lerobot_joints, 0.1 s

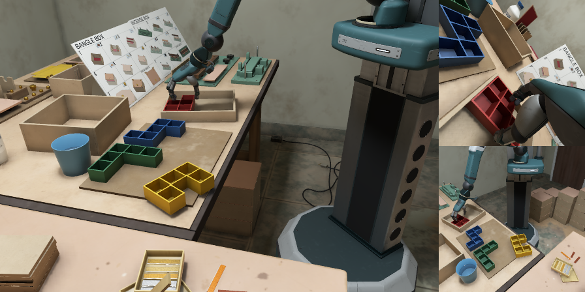R joints 46 61 93 -12 -18, 487 -441 70, -12 -15 -98, 85 -53 -2, 67, tips 15 6 124, 21 88 126, 4 88 125. Torso joints 749. Base. Camera 982 706 555, -42 -76 -49, -87 50 -3
{"j1.pos": 46.3, "j2.pos": 61.1, "j3.pos": 93.4, "j4.pos": -11.8, "j5.pos": -18.3, "grip.pos": 70, "thumb_x.pos": 15.0, "thumb_y.pos": 5.7, "thumb_z.pos": 124.4, "index_x.pos": 20.8, "index_y.pos": 87.9, "index_z.pos": 125.6, "middle_x.pos": 3.8, "middle_y.pos": 88.0, "middle_z.pos": 125.1, "t1.pos": 748.9, "forward.pos": 0.0, "left.pos": 0.0, "turn_left.pos": 0.0}

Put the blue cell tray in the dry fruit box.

{"j1.pos": 46.3, "j2.pos": 58.7, "j3.pos": 94.6, "j4.pos": -10.5, "j5.pos": -18.3, "grip.pos": 70, "thumb_x.pos": 15.0, "thumb_y.pos": 5.9, "thumb_z.pos": 124.4, "index_x.pos": 20.8, "index_y.pos": 88.1, "index_z.pos": 125.6, "middle_x.pos": 3.9, "middle_y.pos": 87.8, "middle_z.pos": 125.1, "t1.pos": 748.8, "forward.pos": -0.1, "left.pos": 0.0, "turn_left.pos": 0.0}
